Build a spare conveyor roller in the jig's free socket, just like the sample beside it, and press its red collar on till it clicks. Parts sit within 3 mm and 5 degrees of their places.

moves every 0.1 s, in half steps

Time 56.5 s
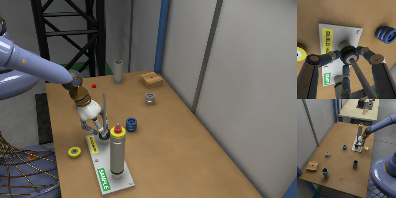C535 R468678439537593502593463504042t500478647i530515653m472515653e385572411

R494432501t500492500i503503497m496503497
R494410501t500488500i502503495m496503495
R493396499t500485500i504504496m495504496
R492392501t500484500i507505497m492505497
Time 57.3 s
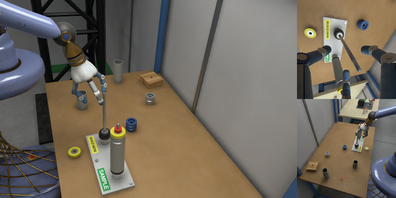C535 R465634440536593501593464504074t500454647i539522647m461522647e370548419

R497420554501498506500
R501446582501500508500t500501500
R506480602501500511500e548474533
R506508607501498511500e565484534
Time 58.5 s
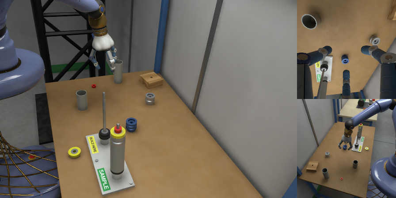C535 R468637503518598501598482505073t500456647i539522647m461522647e406540446

R508528609501500508500
R506528607501500508500
R506526607501498508500
R506526607501498508500
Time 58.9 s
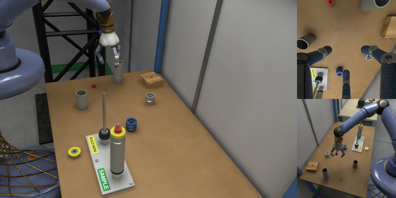C535 R470643527511599500599489506073t500456647i539522647m461522647e421547462

R507526606499500507500
R507528606499500507500
R506528607501498508500
R506528605502498507500
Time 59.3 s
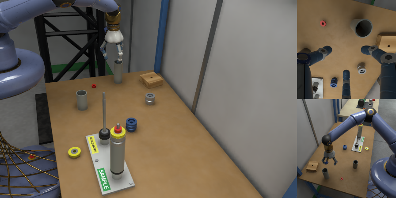C535 R471649549504600500600496506073t500456647i539522647m461522647e432557480

R505532599501500506500
R505536583501500506500
R505538555502500504500
R502534522502500501500
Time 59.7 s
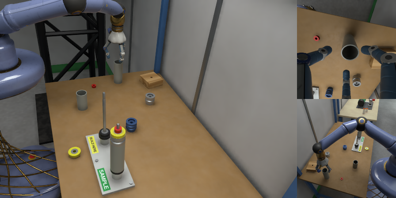C535 R472657564500600500600500506073t500456647i539522647m461522647e436568496

R501518506
R500506500
R501500498
hold
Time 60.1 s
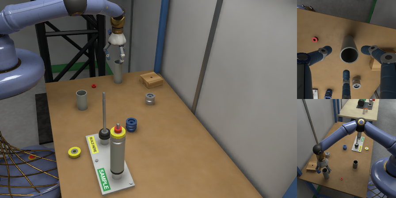C535 R472659564500600500600500506073t500456647i539522647m461522647e437569497

hold
hold
R506506502
R510514503
R509524502
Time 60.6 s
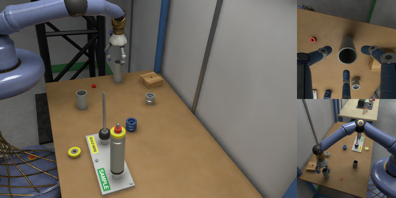C535 R474661565500600500600500506073t500456647i539522647m461522647e437570497

R506530499
R503526500
R502518501
hold
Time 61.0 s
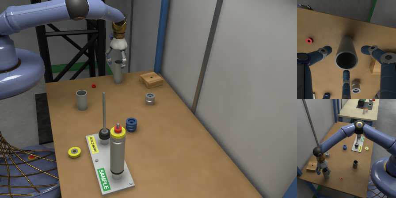C535 R474666565500600500600500506073t500456647i539522647m461522647e438574498

R500502500
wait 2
Rt500505500i495498500m505498500
hold
Rt500505500i495497500m505498500
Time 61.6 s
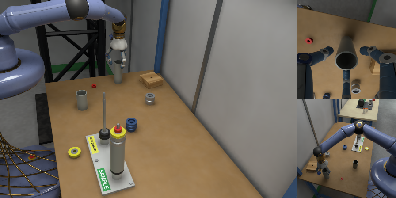C535 R474666565500600500600500506065t500460647i535521647m465520647e438574498

Rt500505500i496497500m505497500
Rt500505500i495497500m505497500
Rt500506500i495497500m505497500
Rt500506500i495497500m505497500
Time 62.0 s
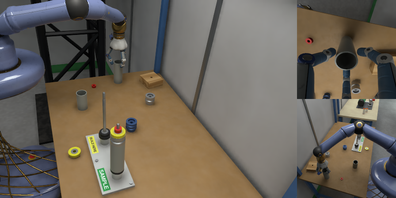C535 R474666565500600500600500506052t500466647i530517647m471517647e438574498

Rt500505500i495497500m505497500
Rt500506500i495497500m505497500
Rt500501499i499499499m501499499
Rt500507498i491495497m509495497
Rt500513495i483490493m517490493
Rt500518493i479488490m521488490
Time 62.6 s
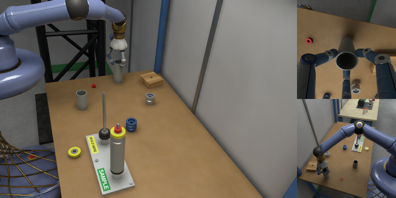C535 R474666565500600500600500506044t500470647i526515647m474515646e438574498

hold
hold
Ri480488491
R500490500
R498472499
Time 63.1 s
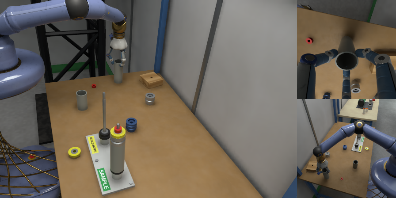C535 R474664565500600500600500506043t500470646i526515646m474515646e438574498

R499448489
R498424473
R500416449
R500424426
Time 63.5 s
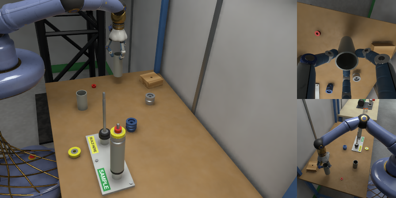C535 R474649557501600500600499506043t500470646i526515646m474515646e436564491

R500440408
R500448398
R499452396
R499454396
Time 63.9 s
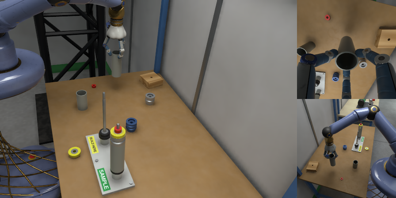C535 R474638536501600501600499506043t500470646i526515646m474515646e430554474

R499454396
R501452396499502502500
R500452395
R500452395
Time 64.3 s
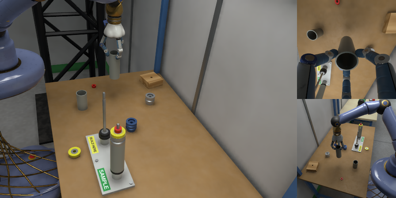C535 R473628514501600501600499505043t500470646i526515646m474515646e420547459

R499454396t500516494i480487491m520489491
R500454398e453486444
R500452395e453490447
R500452398
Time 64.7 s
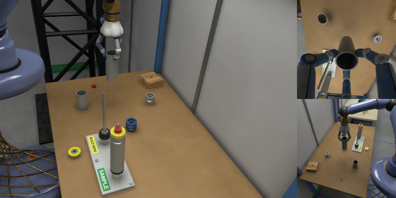C535 R473618492501600501600499505043t500470646i526515646m475515646e410543446

R500454398
R500454398
R501454396
R500452398
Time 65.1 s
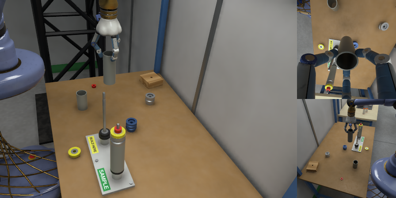C535 R473609471500600501600500505043t500470646i526515646m475515646e400541438

R500452398
R500454398
R500456400
R499456405
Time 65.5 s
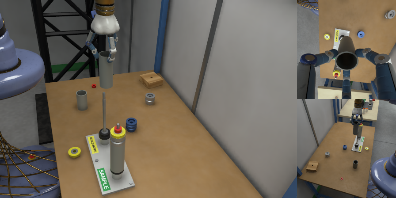C535 R473599449500600501600500505043t500470646i526515646m475515646e394541434

R500468423498502499500
R500488449
R500500474
R500502490499500502500
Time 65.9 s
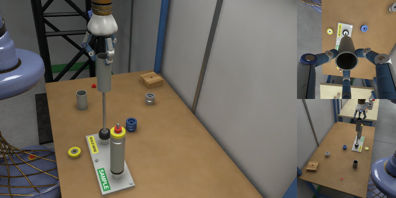C535 R473596440501600500600499504043t500470646i526515646m475515646e392542432

hold
hold
hold
R500516500
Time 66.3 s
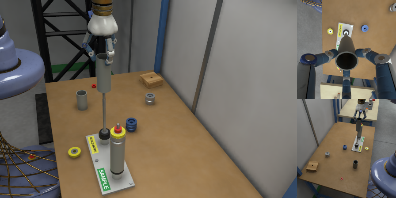C535 R473597440500600500600500504043t500470646i526515646m475515646e392542432

R501538498
R500566497
R500588500498500499500
R500602500e504538473
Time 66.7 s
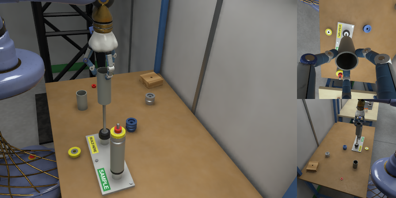C535 R473612439500600499600500504043t500470646i526515646m475515646e392546429

R500608500500500500500
R500608500
R499606502
R499598502
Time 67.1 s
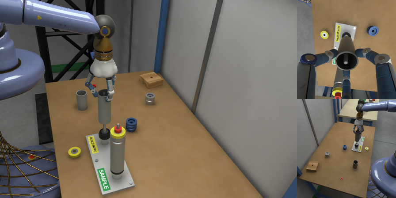C535 R473636439500600500600500504043t500470646i526515646m475515646e395555424

R500586500
R500562500
R500538500
R498524499
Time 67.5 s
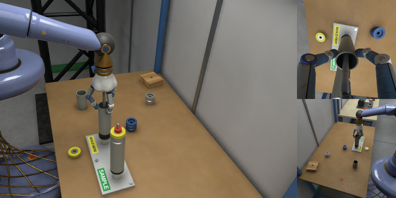C535 R473648439500600500600500504043t500470646i526515646m475515646e397561422

R500520500
R500518500
R500518500
hold
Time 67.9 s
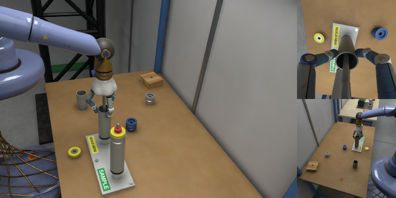C535 R473651439500600500600500504043t500470646i526515646m475515646e398563421

hold
Rt500512496i485490493m515491494
Rt500504499i495496499m505497499
R500500500t500499500i500501500m499500500
R500496500t500499500i501501500m499501500
R500480500t500499500i501501500m499501500
R500460500t500498500i502501500m499501500
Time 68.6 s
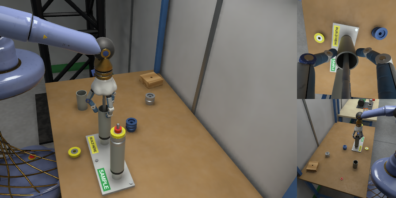C535 R473650439500600500600500504048t500468647i528516647m472516647e398562421

R499434502t500494500i505502500m495503500
R500412500t500490500i509505500m491505500
R502400504i507504500
R509406515t500495500
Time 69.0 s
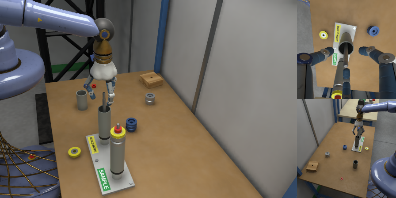C535 R473633439501600499600500504065t500459647i535520647m465520647e395554424

R525456543500502500500
R541512571501504498500i501501500
R549546583500504497500e561526526
R549552583500504497500e563532527
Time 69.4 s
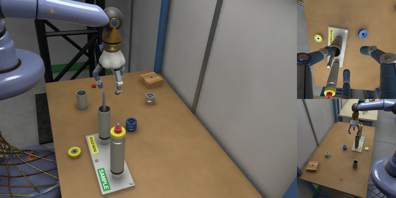C535 R479630450501600500600499503068t500458647i537521647m464521647e403554429

R548552584501504496500
R548552584
R548552584501502496500
R549552586499504494500
